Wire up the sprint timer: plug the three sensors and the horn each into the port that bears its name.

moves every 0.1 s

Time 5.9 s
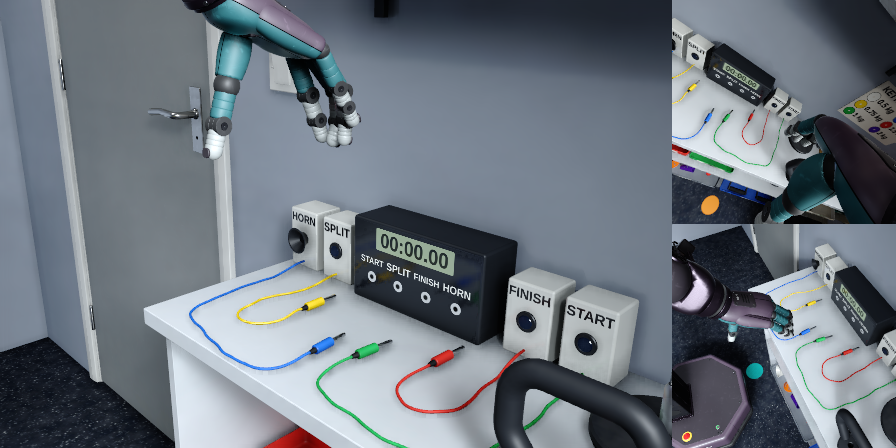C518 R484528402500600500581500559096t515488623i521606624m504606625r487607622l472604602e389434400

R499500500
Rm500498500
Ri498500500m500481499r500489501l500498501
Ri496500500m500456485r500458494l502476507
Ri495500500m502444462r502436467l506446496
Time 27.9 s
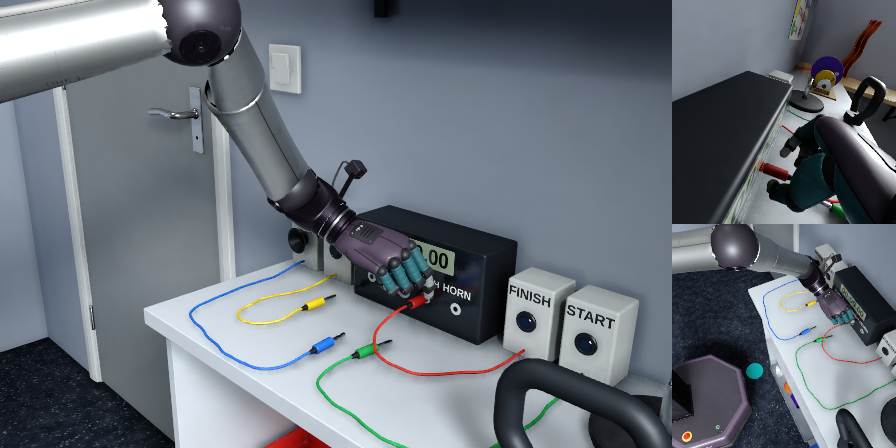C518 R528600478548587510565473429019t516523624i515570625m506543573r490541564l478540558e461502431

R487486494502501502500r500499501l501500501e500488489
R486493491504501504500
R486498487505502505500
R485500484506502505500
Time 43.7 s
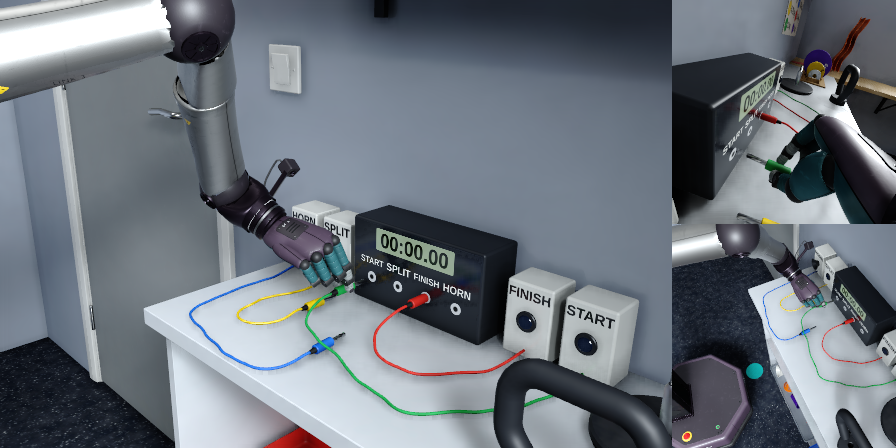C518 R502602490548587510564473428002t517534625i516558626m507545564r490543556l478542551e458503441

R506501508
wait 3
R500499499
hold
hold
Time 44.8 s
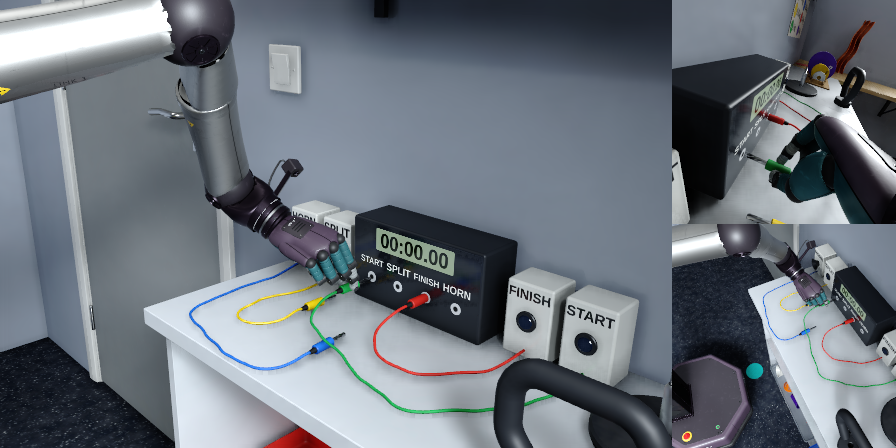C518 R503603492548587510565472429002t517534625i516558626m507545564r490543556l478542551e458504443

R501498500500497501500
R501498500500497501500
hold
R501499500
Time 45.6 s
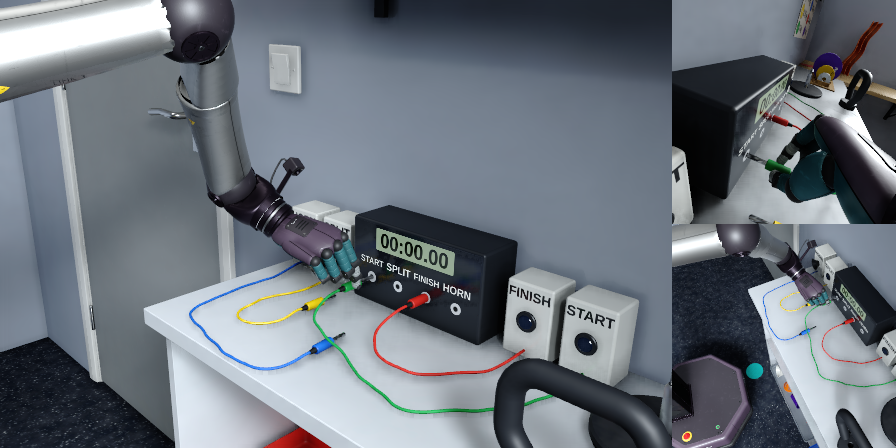C518 R504602493546588511568473432002t517534625i516558626m507545564r490543556l478542551e458503442

R501500502
R501500502
R502499502t500508497
hold
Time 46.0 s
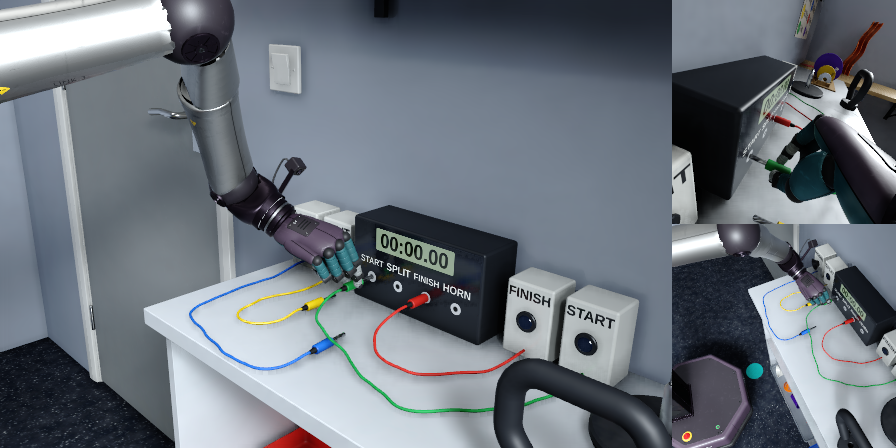C518 R505602494546588511568473432002t517534624i516558626m507545564r490543556l478542551e458503443

hold
hold
hold
R500499500
R501499500
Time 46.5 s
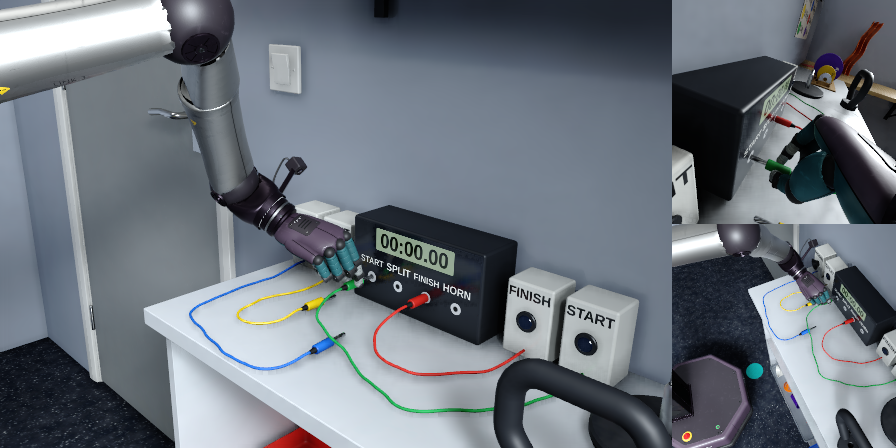C518 R505602494546588511568473432002t517534624i516558626m507545564r490543556l478542551e458503443

R503499501
R504499502
R504500503
R503500503
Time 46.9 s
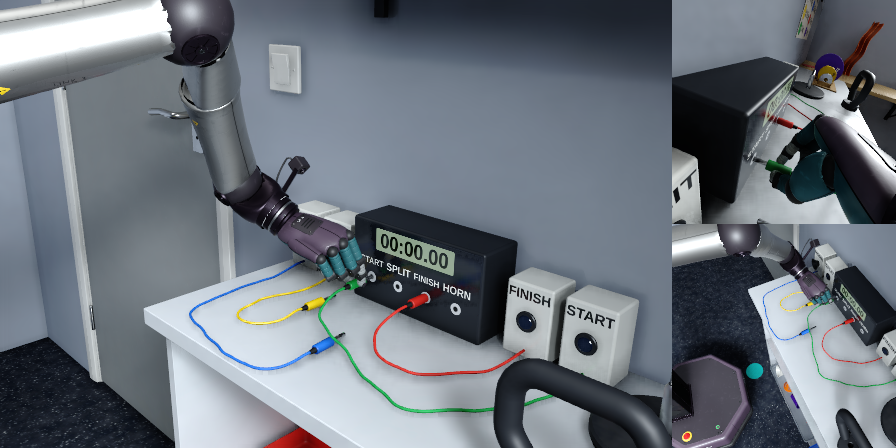C518 R506602494546588511568473432002t516534624i516558626m507545564r490543556l478542551e458504443

R503500503i502491497
R504499504t501510497i502489496
R504499504t502512497i502487496m500500499
R503499504t503514496i502486495
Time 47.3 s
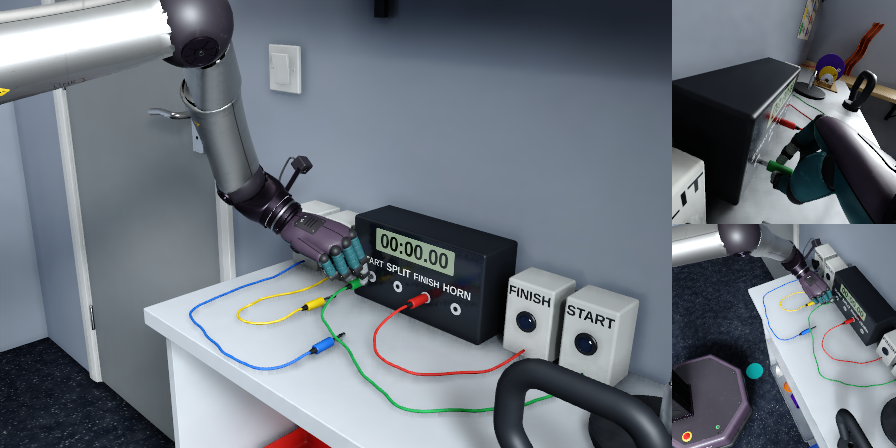C518 R507602495546588511568473432002t515534624i516557625m507545564r490543556l478542551e458504444

Rt503516495i502485494l501500499
Rt504517494i503484493
hold
hold
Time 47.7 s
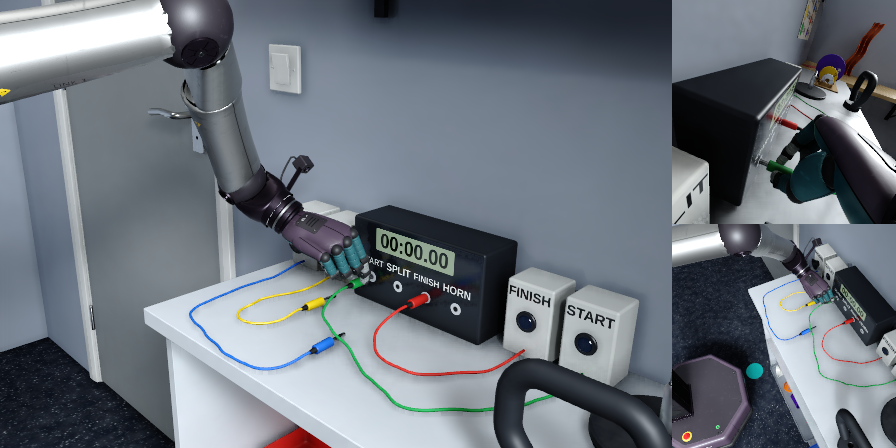C518 R508602496546588511568473432002t515535624i516557625m507545563r490543556l478542551e457505444

hold
R501499501t505525490i505477489l500500501
R502499501t505529487i505472486
R502499502t506530487i506472486
R503499502t506530486
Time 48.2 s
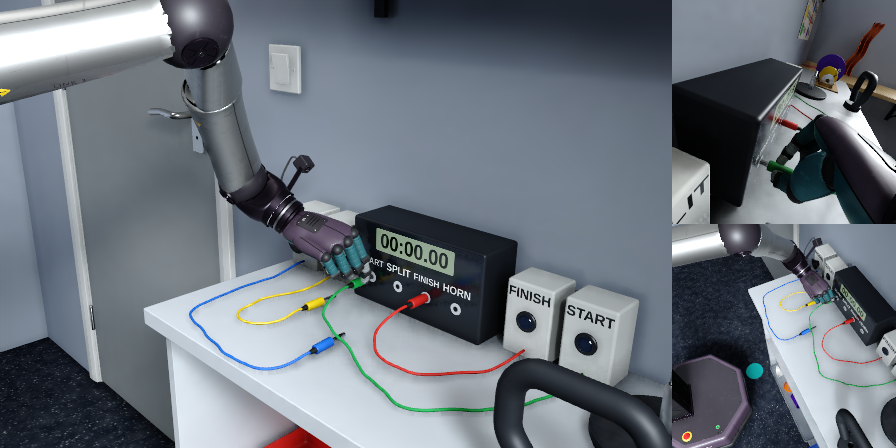C518 R508602496546588511568473432000t515535624i516557625m507545563r490543556l478542551e457505444

R503499503
R504499504
R504499504
R504500504
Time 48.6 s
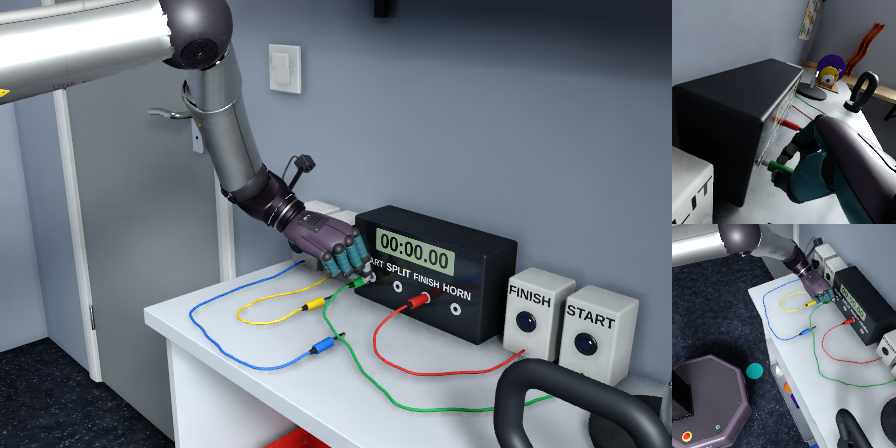C518 R508602497546588511568473432000t515536624i516557625m507545563r490543556l478542551e457505445

R504500504
R504500504
R504500504
R504499504
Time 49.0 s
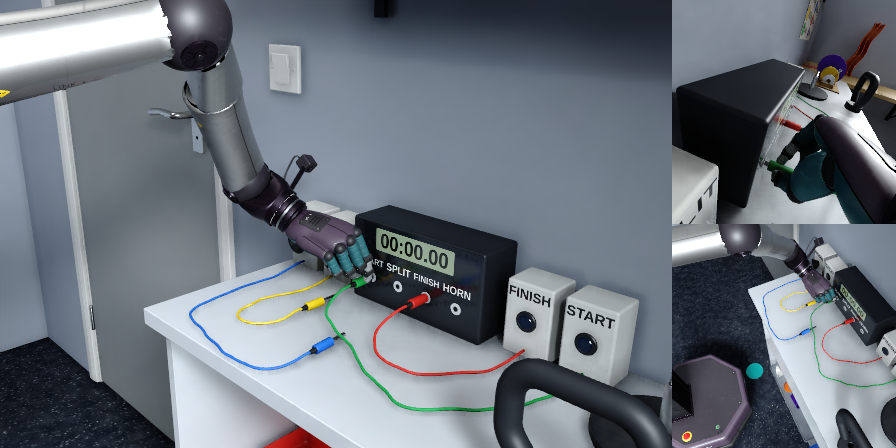C518 R509602497546588511568473432000t515536624i516557625m507545563r490543556l478542551e457506445

R504499504
R504499504
hold
hold
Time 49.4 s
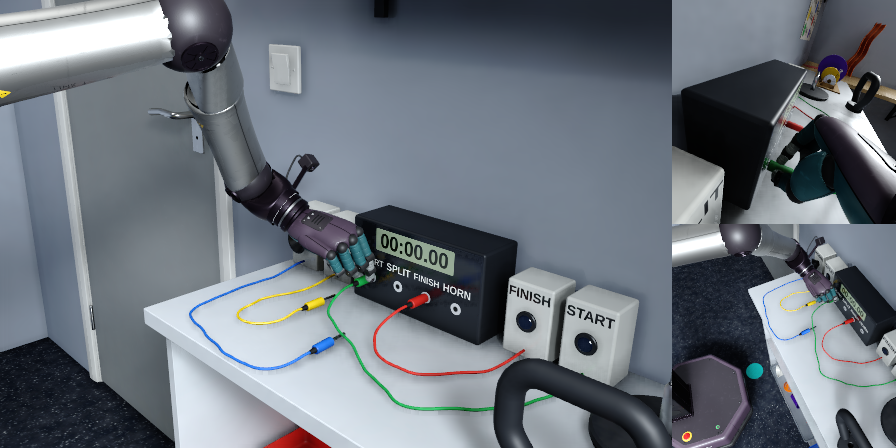C518 R510602498546588511568473432000t515536624i516557625m507545563r490543556l478542551e457506446

R502500502t508529487l500500499
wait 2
R502499502t508532484i507469483
Rt508534483i507467482
R503499503t508535482i507467481
hold
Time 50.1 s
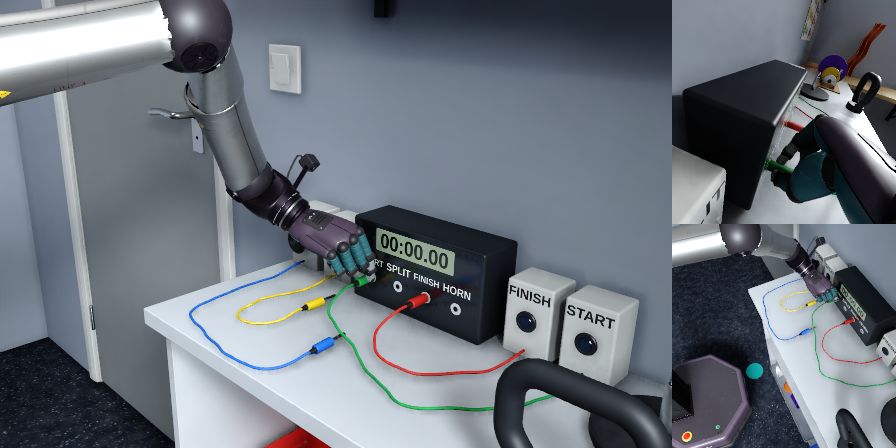C518 R510602498546588511568473432000t516536624i516557625m507545563r490543556l478542551e457506446

R503499503
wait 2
R503499502
R502499501
hold
R501499501
R500499500
R499499499
R498499498
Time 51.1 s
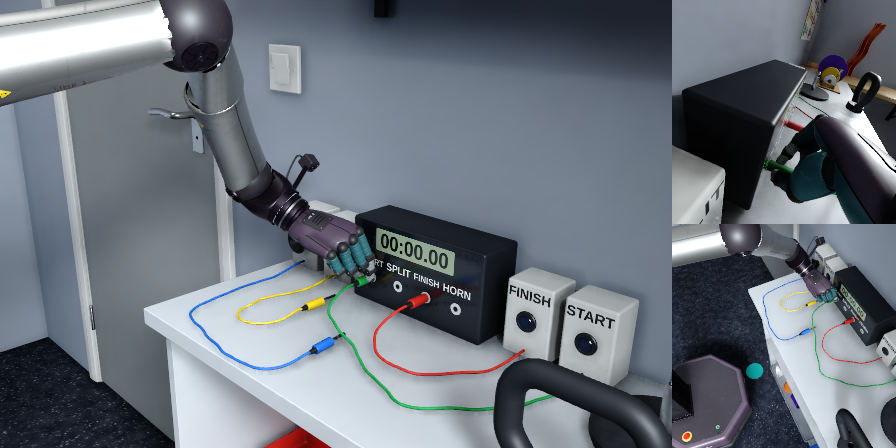C518 R510602498546588511568473432000t516536624i516557625m507545563r490543556l478542551e457506446

R498499498
R498499497
R497499497t507532484i506469483r500500499e502503497
Rt506524489i504476489m500500499r500501499
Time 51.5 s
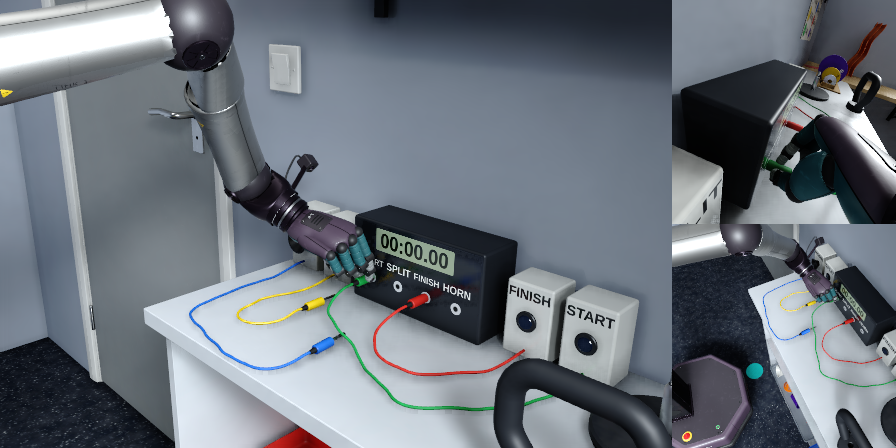C518 R509602498547588511568473432000t517536624i516557625m507545563r490543556l478542551e457505445

Rt506523490i504478490
R498498498t505527488i504474487
Rt505530486i505471485
Rt506533483i507468482m500500501
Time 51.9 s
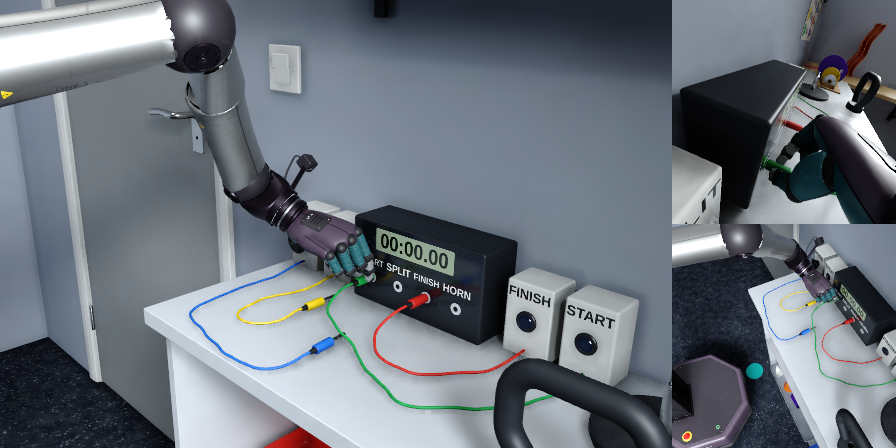C518 R509602498547588511568473432000t518536624i517557625m507545562r490544555l478542550e458506444

Rt506535482i507467481
hold
Rt504527488i505474487
R499499499t501510497i501491497
R500499499t500499500i500501500
Rt500497500i499503500
Rt501495500i500505500
Rt499489500i499512500m500500503r500498504l501498504
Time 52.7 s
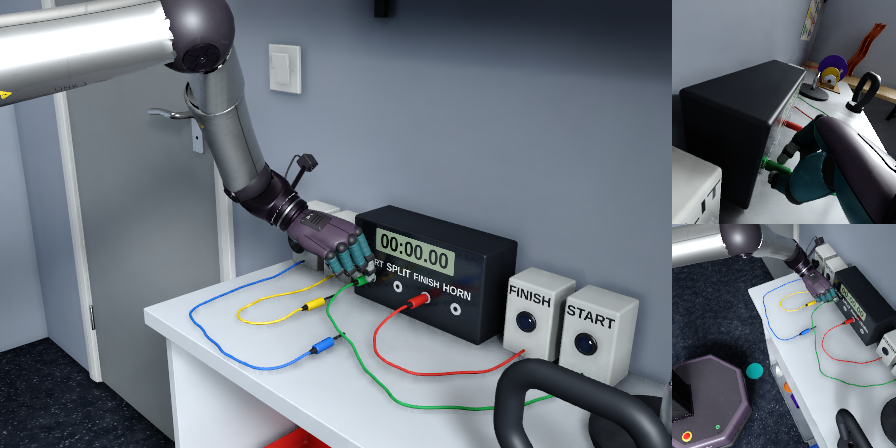C518 R509602498546588511568473432005t518532624i516560625m507545563r490544555l478542550e458506444

R500500500t498490500m500499506r500497506l500499503
Rt497494500i499507500m500499504r500498507l501498506
Rm499499506l500499503
Rm499501504r500501503l501498503
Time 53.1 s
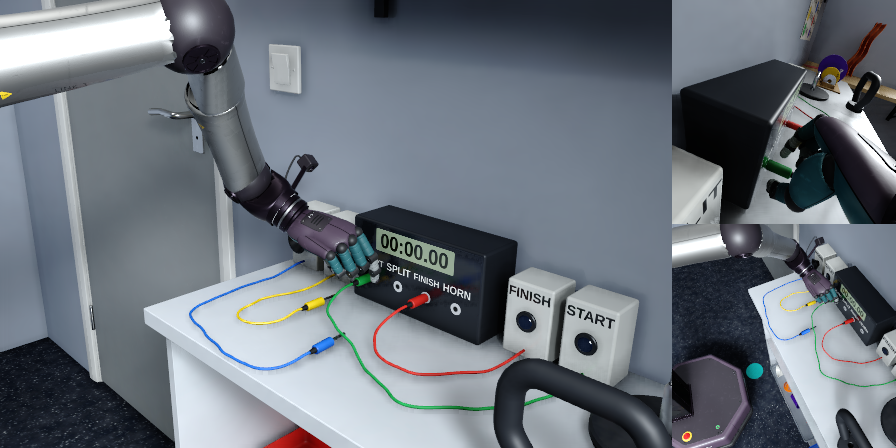C518 R510602498546588511568473432019t516523624i515570625m507544568r490541562l478540556e458506445

R499498499r500500502l501499503
R498494498i500499500m500500502r500500502
R496488497m500500502
R494483496r500499501l500500501
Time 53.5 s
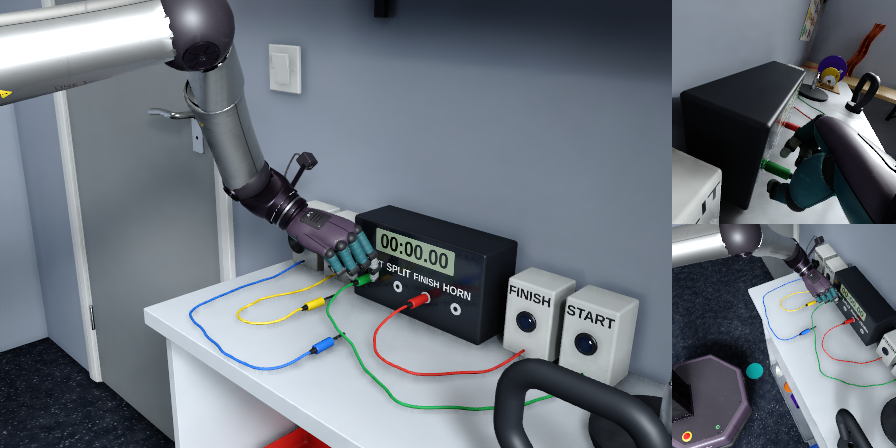C518 R509601498546588511568473432019t515524624i515570625m506544572r490541565l479538558e458505444

R491482496m500500502r500499501
R487486496502500502500
R483492496504500504500l500501501
R479497496506501506500m500500501
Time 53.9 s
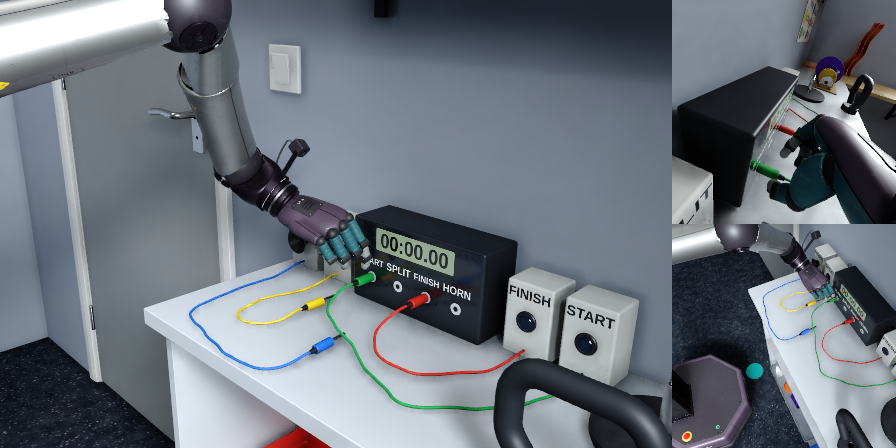C518 R505596497545588513569475431018t515524624i515570625m506544574r490540566l479539559e457500442

R477500497507501507500
R476503498508501507500
R477505498508501507500
R480506497508500507500
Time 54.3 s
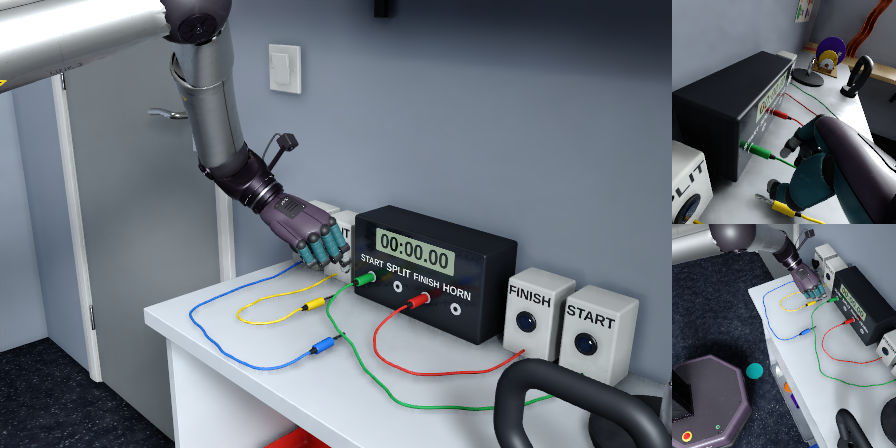C518 R498597497539590520569486429018t515524624i515570625m506544574r490540566l479539560e458497437

R483507495507500507500
R487511494506500506500
R489515495504500504500
R492518495503500503500
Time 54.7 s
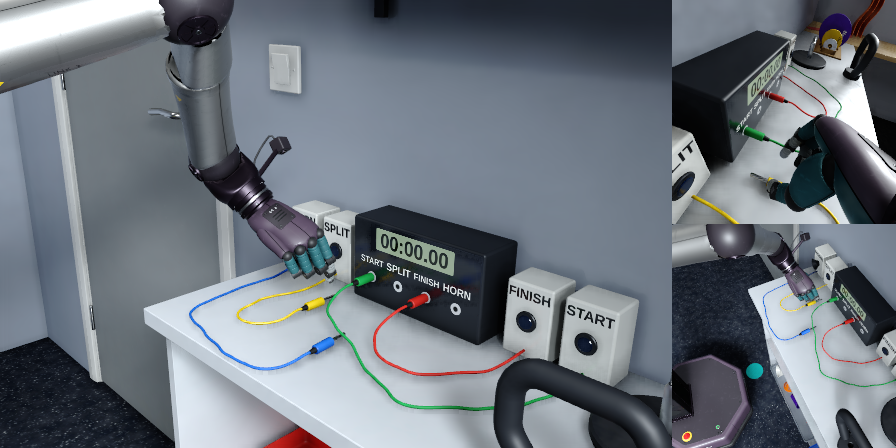C518 R491601496532591528570498428018t515524624i515570625m506544574r490540566l479539560e459498434

R494516496
hold
R498504499
R499500500501500500500
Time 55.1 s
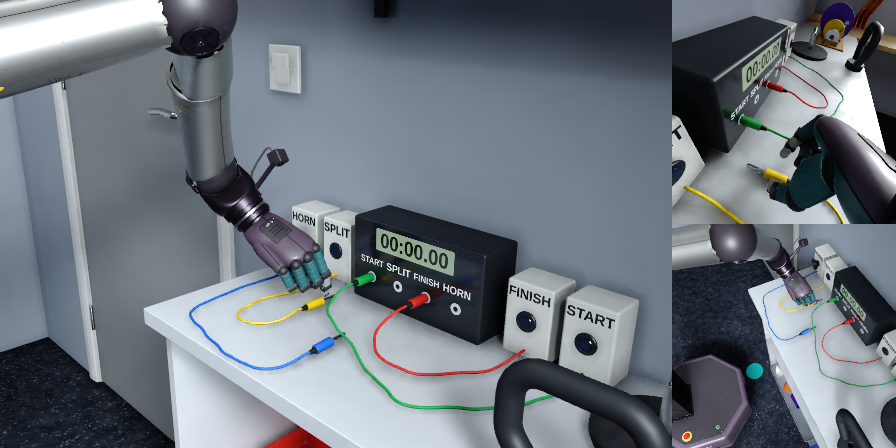C518 R490605495530591529570499428018t515524624i515570625m506544574r490540566l479539560e460500434

hold
hold
hold
R499501499t500503499i501497499
R499504499t500508498i501492498m500500498r500500498l500500498
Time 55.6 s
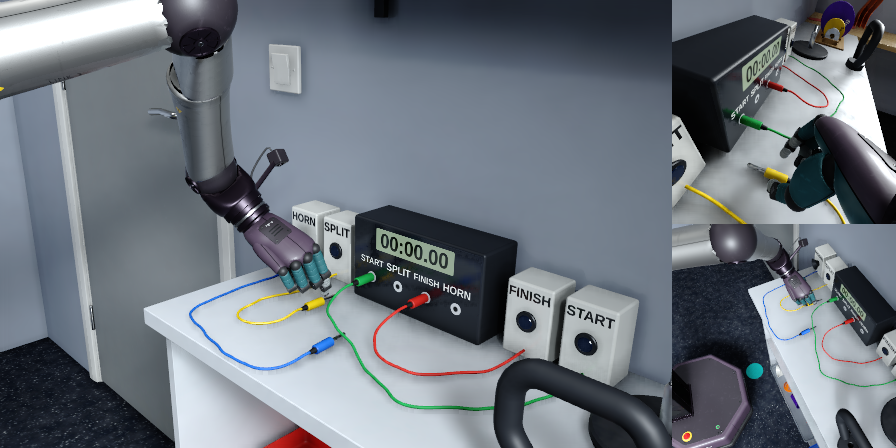C518 R490605495530591529570500428018t515524624i515569625m506544574r490540566l479539560e460500433

R499507499t500503500i500497500m500499500r499500500l500500499e502509500
R499509499t500507499i500493499m500500498r500500499l500500498
R499509499t501511497i501489497m500500497r500500497l501500497
R499509499t500497501i500503501m500501501r500500501l500500501
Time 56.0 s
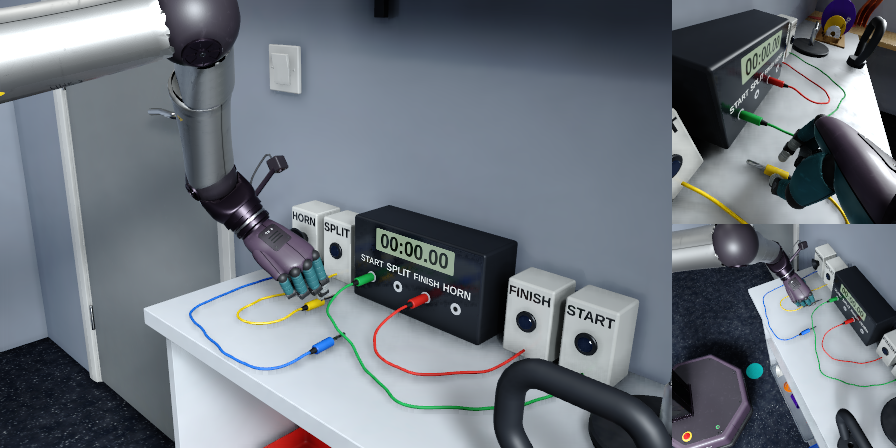C518 R490608495530591529570500428005t516532623i516561624m506543572r490540564l479539558e461503434

R499509499i499507502
R499510498m500500502r500500502l500500502
R498509498m500500501r500500501
R498506498l501500500
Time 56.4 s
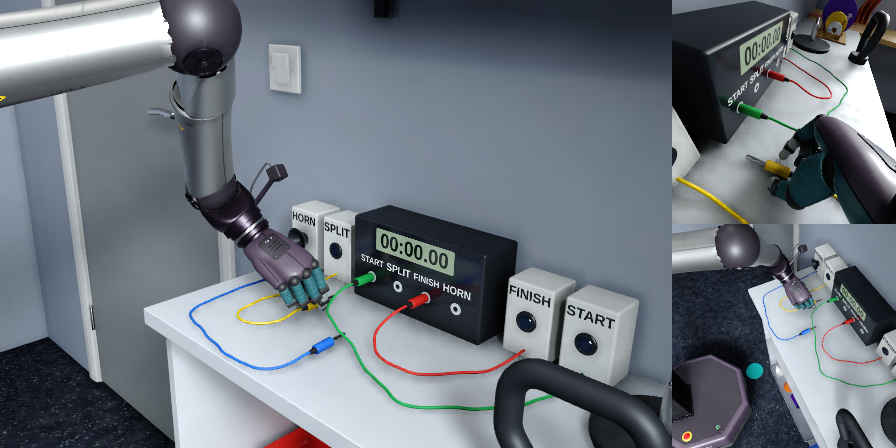C518 R490612495530591529570500428014t515526625i515567626m506544574r490540566l478539559e461506435

R499503498
hold
Rt499499500
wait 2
Rt499505500i500495500
hold
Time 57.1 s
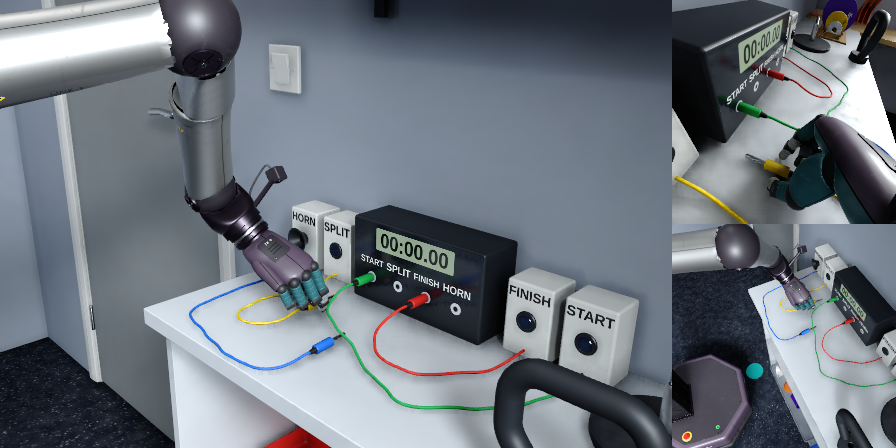C518 R489612495531590530570500428015t516526624i515567626m506544574r490540566l479539559e461506435

Ri500494500
Rt499505500i500493500
Rt499505500i501493500
Rt499505500i501492500
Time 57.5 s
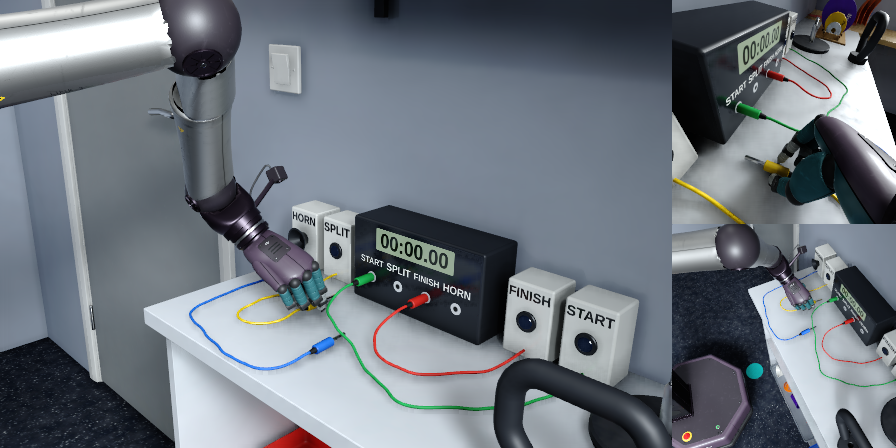C518 R490612494531590529570500428007t516531625i515562626m506544574r490540566l479539559e461506435

Rt499505500i501491499
Rt499501500i500495499
Rt500507497i501490496m500500499r500500499
Rt500514495i502484494m500500497r500500497l500500497
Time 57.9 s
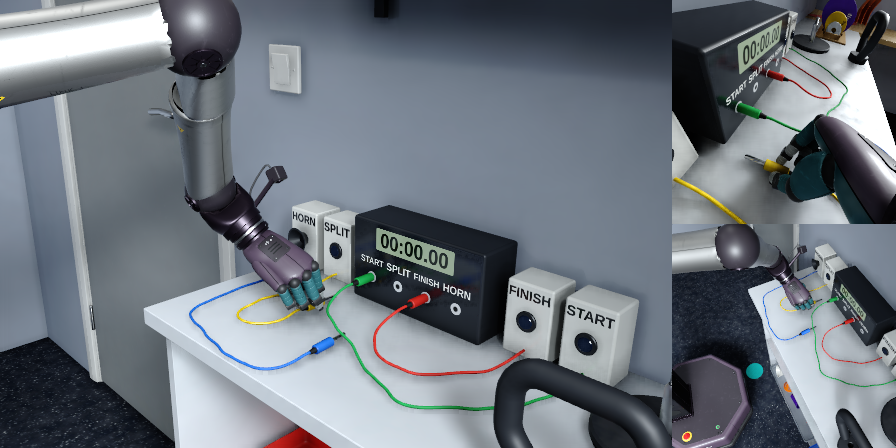C518 R490612494531590530570500428003t516533625i516558627m506544574r490540566l479539559e461506434

Rt501518493i503481492
Rm500500497r500500497
Rt501518494m500500497r500500497l501501498
Rm500500497l501501498
Rm500500497r500500497l501501498
Rm500500497r500500497l500500498
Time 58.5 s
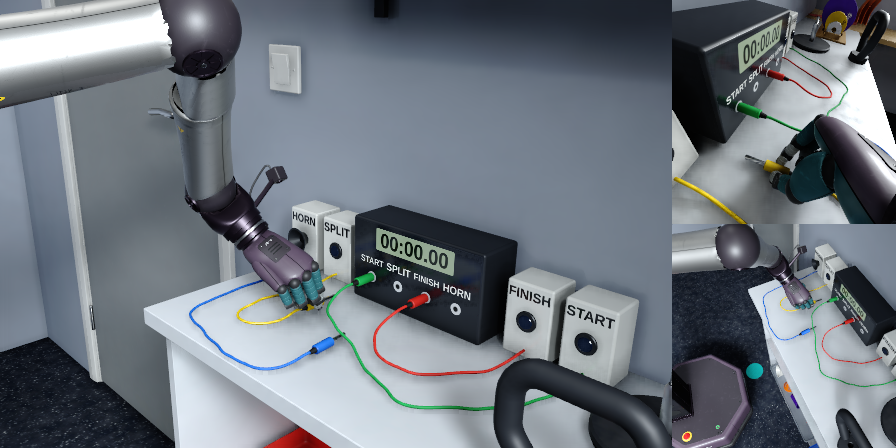C518 R490612494531590530570500428001t516534624i516556626m506544568r490540561l479540555e461506435

hold
Rm500500497r500501497l500500498
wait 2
R498501500m500501498r499501499l500501499
R499499500
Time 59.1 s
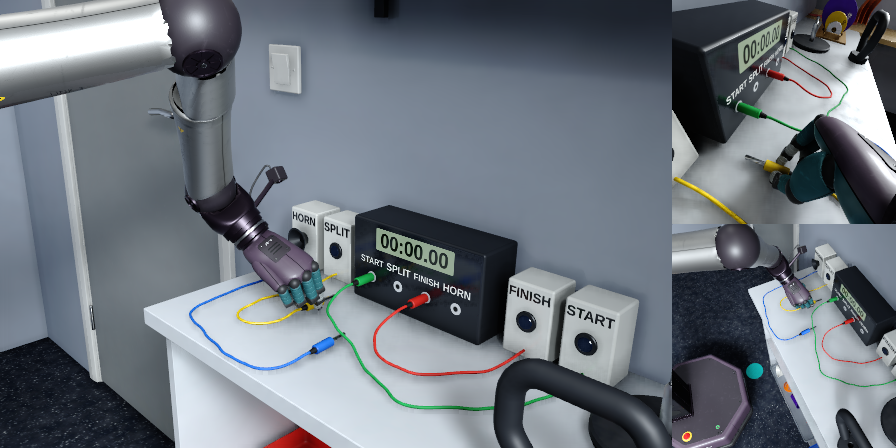C518 R490612494531590530570500428002t516534624i516556626m507544565r490541557l479541552e461506435

R498496500
R499493499m500500499r500502499l500501499
R499490499t501516495i503485495
R500489499t501511497i502491497
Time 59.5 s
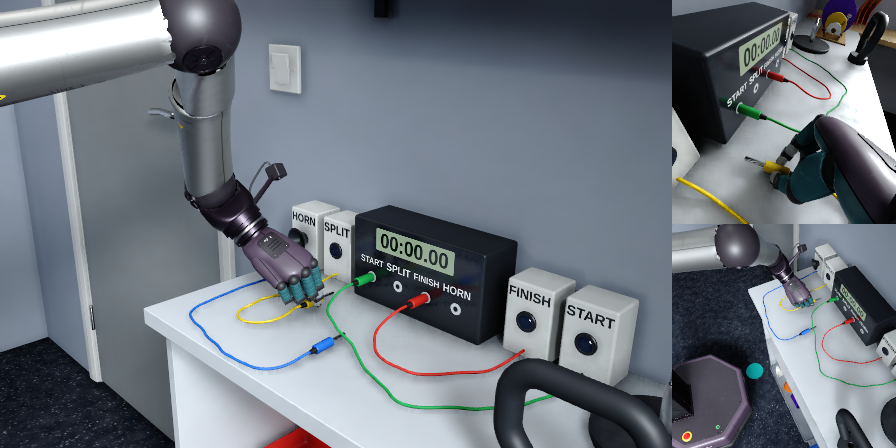C518 R489611495530591530570500428002t515534624i516556626m507545563r490542556l478542551e461504434

R500489499t501509498i502492498
R500489499i501492497
R499489499
R498490499m500500501l500499501
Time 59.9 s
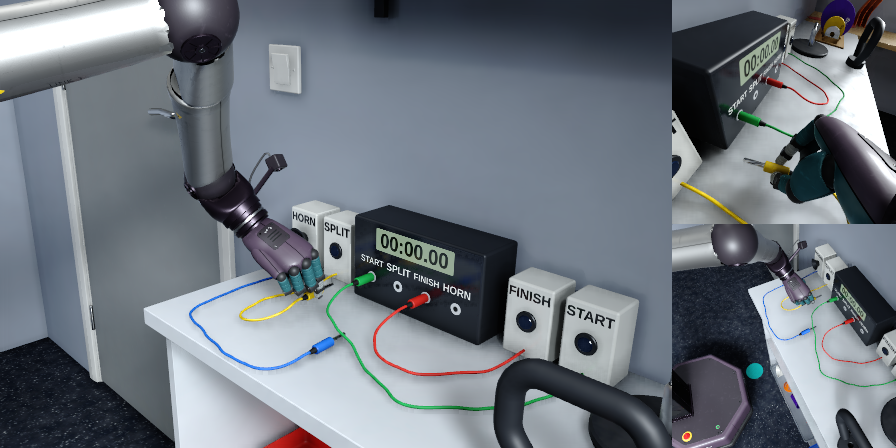C518 R489606494530591529570500428003t515533625i517557626m507545563r490543556l478542551e460502433

R498492499
R499493500
hold
hold
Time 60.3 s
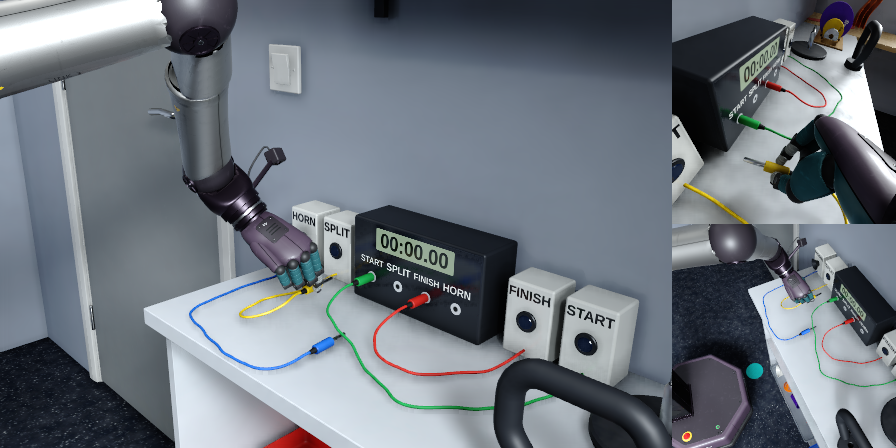C518 R489604495530591529570500428003t515533625i517557626m507545564r490543556l478541552e460500433

hold
R500495499499501500500
R501491499499501499500t503509497r500500501l501500500
R503485498498501498500
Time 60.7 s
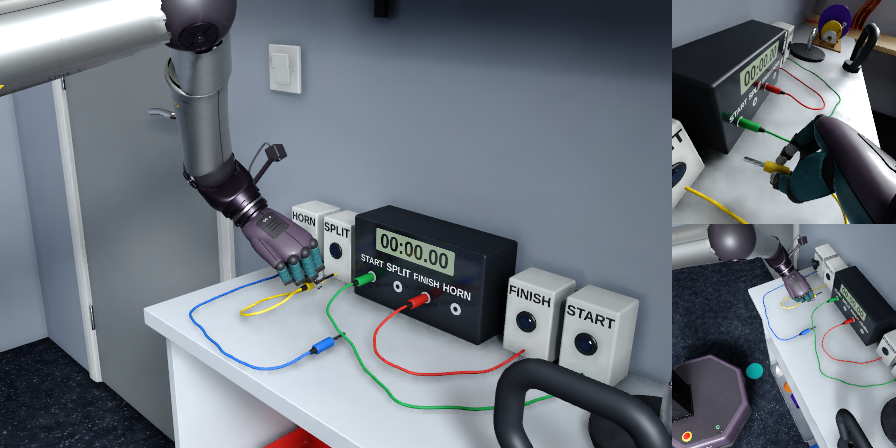C518 R489603495531591529569499428003t515533625i517557626m507545564r490543556l478541552e460499433

R504482497497500497500
R506482496497501497500
R507484495497501496500
R508489494497501497500e499497499
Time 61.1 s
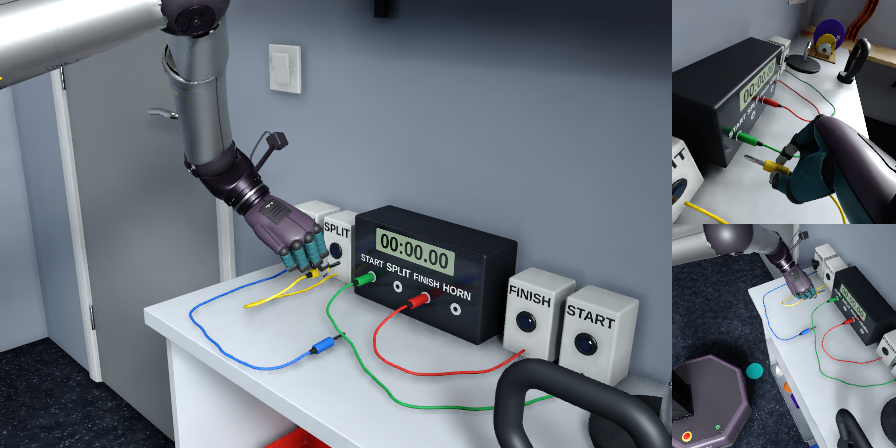C518 R492597493535590525568494427003t516533624i517557626m507545564r490543557l478541552e459495433

R509492493496501496500
R511495491497501497500
R512497489497501496500
R513498487497501497500
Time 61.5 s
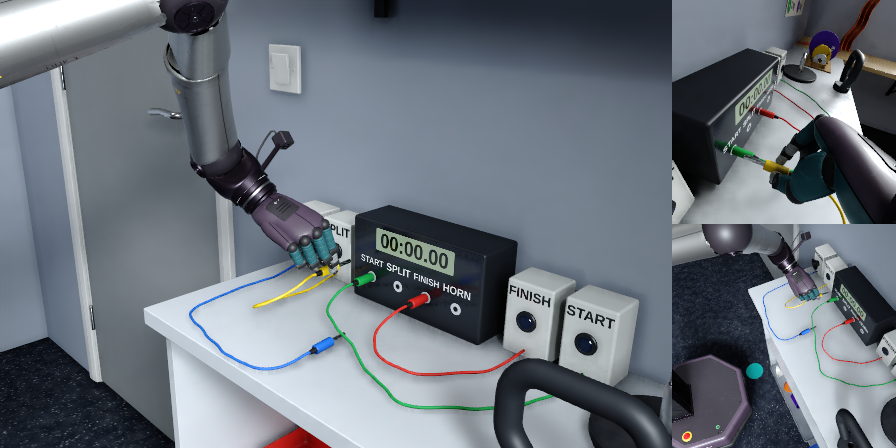C518 R496595490539590521567488427003t516533624i517557626m507545564r490543557l478541552e459495433

R513499487497501497500
R514499487497501497500
R514500487497501496500
R514500488497501496500
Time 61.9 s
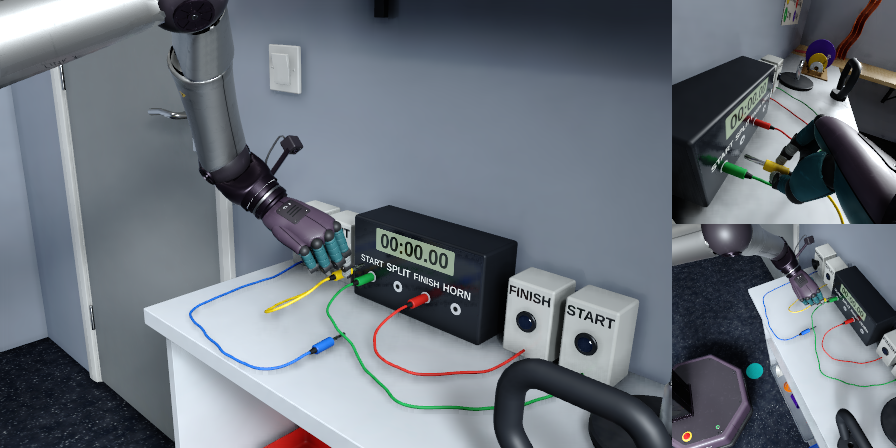C518 R501595486542589517566483427003t516533624i517557626m507545564r490543557l478541552e459494432

R513501488497501496500
R513503490497501497500
R513506491497501497500
R513509492497501497500
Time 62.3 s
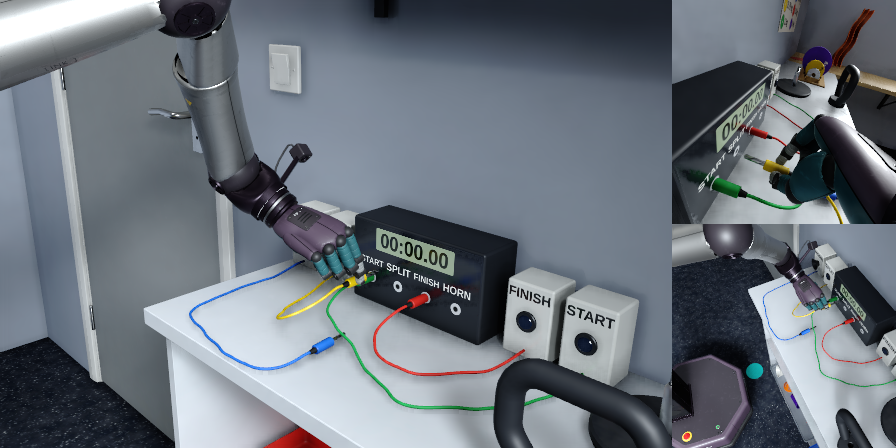C518 R506597482546588513564477427003t516533624i517557626m507545564r490543557l478541552e459496432

R513511494497500497500
R512511496497500497500
R512511498
R509509499498501498500
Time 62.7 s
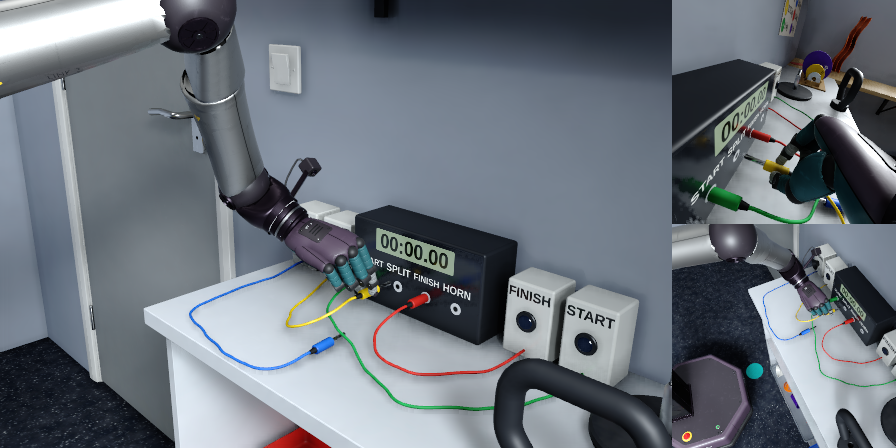C518 R510601481548587510563473427003t516533624i517557626m507545564r490543557l478541552e460500434

R507508500
hold
hold
hold
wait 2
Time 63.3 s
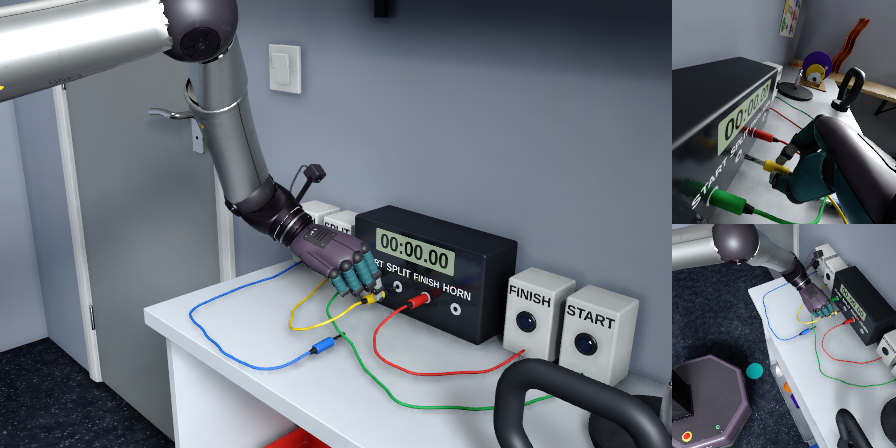C518 R512602481549587509562472427003t516533624i517557626m507545564r490543557l478541552e460502436

R500500499500499500500
R500500500500498500500
R501500500500497501500e502501494
R502499500500497501500
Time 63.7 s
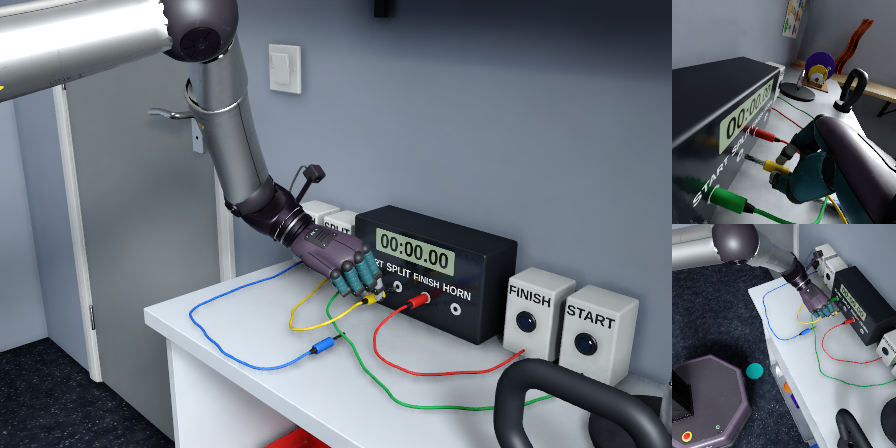C518 R512602481548587510564472429003t516533624i517557626m507545564r490543557l478541552e460502435

R502499500
R502500501500498500500
R502499501
R502499501500499500500
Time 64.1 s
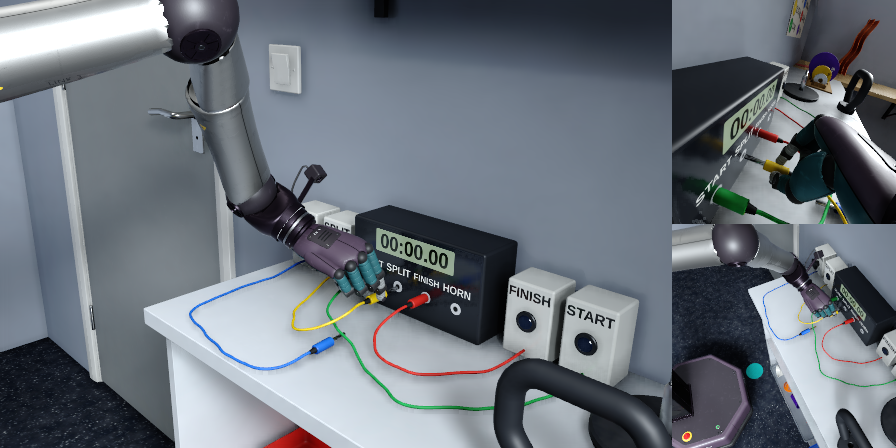C518 R513603482548587511566472430003t516533624i517557626m507545564r490543557l478541552e460502434

hold
R502499500
R501500501
R501500501
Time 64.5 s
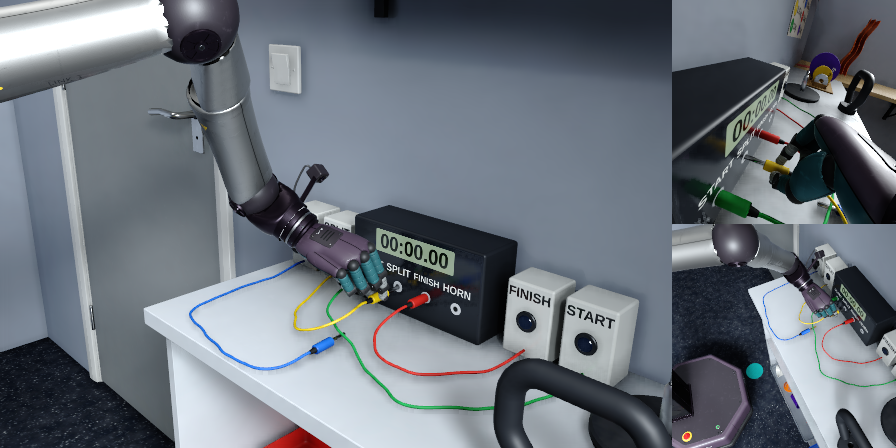C518 R514603482548587511566473430003t516533624i517557626m507545564r490543557l478541552e460502434

R501499501
R502499501
Rt501510497i501493498
R501499500
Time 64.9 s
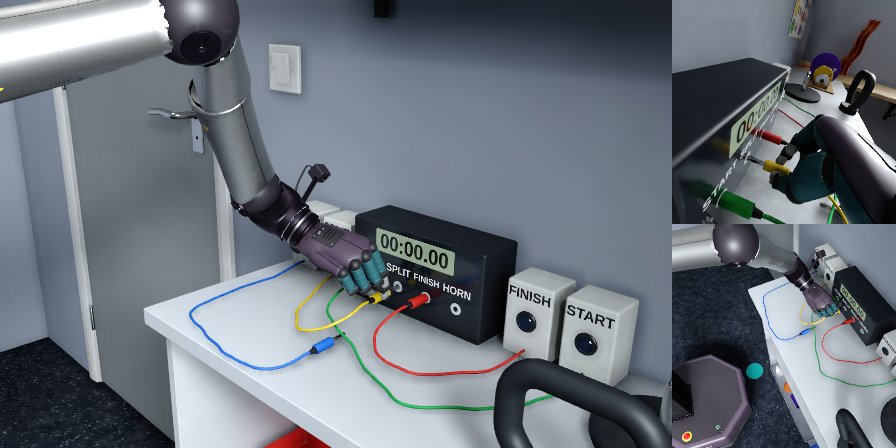C518 R514603483548587511566473430003t516533624i517557626m507545564r490543557l478541552e460503435

hold
hold
hold
R500499500
R501499501
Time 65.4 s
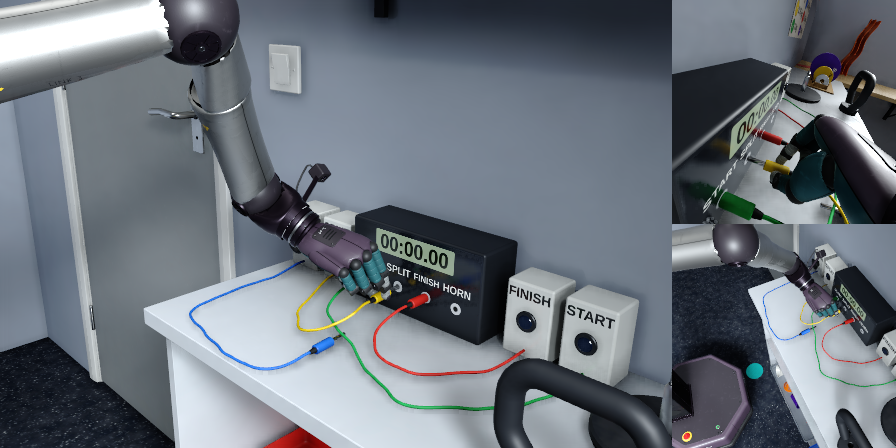C518 R515602483548587511566473430003t516534624i517557626m507545564r490543557l478541552e460503435

R502499502
R502499503
R502499504
R503498505
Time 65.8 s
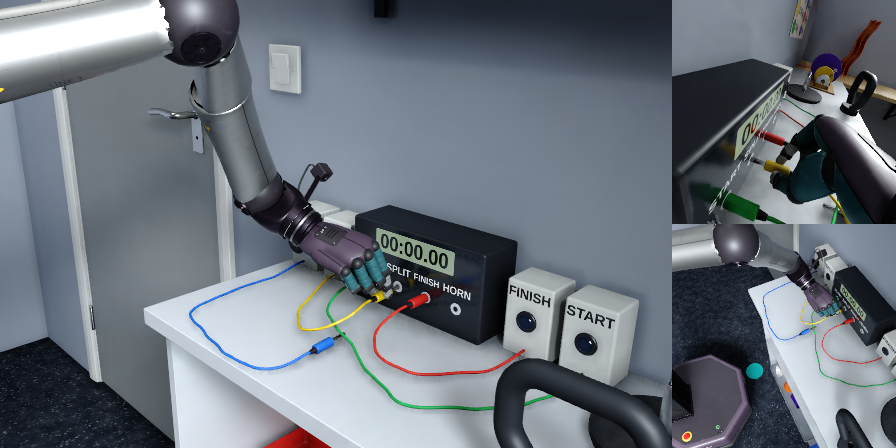C518 R515602484548587511566472430002t516534624i517557626m507545564r490543557l478541552e460503435

R504499505t503511497i501490497r500500499
R505499505t503512496i501488496m500500499
R504500505t504514495i502486495
R504499505t505516495i503485495
